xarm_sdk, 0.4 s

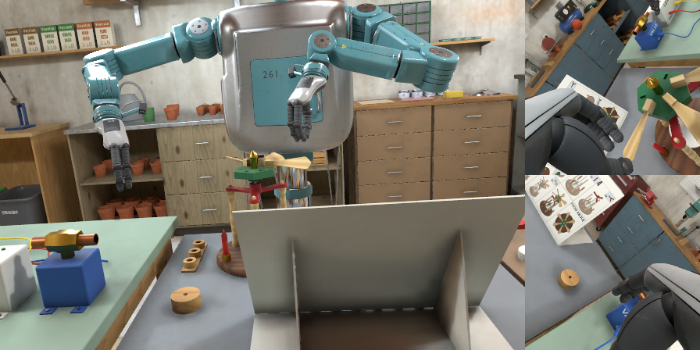R 458 -379 243, 0 1 -100, 93 37 0, 96, tips 15 -12 123, 21 106 124, 4 106 125. L 361 32 299, 1 1 -100, -89 46 0, 20, tips 15 -29 124, 21 -65 125, 4 -64 125. Base. Camera 1400 2 469, -97 -7 -25, -5 100 -8
right.set_servo_cartesian([458.1, -379.1, 242.8, 179.7, -0.3, 111.6])
right.set_gripper_position(850)
right.move_thumb(15.0, -12.2, 122.7)
right.move_index(21.5, 105.5, 124.3)
right.move_middle(4.1, 106.2, 125.4)
left.set_servo_cartesian([361.3, 31.7, 298.6, -179.9, 0.7, -117.2])
left.set_gripper_position(178)
left.move_thumb(15.0, -29.4, 124.1)
left.move_index(21.3, -64.6, 125.1)
left.move_middle(4.1, -64.3, 124.8)
base.move(0.0, 0.0, 0.0)

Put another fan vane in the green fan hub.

right.set_servo_cartesian([458.0, -379.2, 242.8, 179.8, -0.2, 111.6])
right.move_thumb(15.1, -12.3, 122.7)
right.move_index(21.4, 105.6, 124.6)
right.move_middle(4.1, 106.4, 125.3)
left.set_servo_cartesian([331.7, 120.3, 252.3, -180.5, 0.5, -133.9])
left.set_gripper_position(177)
left.move_thumb(15.1, -29.2, 124.2)
left.move_index(21.3, -64.0, 125.1)
left.move_middle(4.1, -64.4, 124.8)
base.move(0.0, -0.1, 0.0)
